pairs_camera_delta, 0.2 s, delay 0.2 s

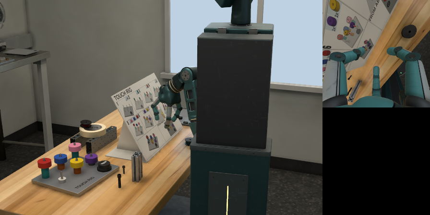R 19 53 1907, -13 87 47, 89 31 -33, 61, tips 0 -39 152, 33 19 152, -33 19 152. Base. Camera 780, -1 -95 -31

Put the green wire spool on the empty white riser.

position x=+76 y=+19 z=+60 rotation rx=-6.7 ry=+10.1 rz=-2.4 grip=-1 thumb thumb_x=+0 thumb_y=+1 thumb_z=+0 index index_x=+0 index_y=+0 index_z=+0 middle middle_x=+0 middle_y=+0 middle_z=+0 | base forward=+0 left=+0 turn_left=+0.0
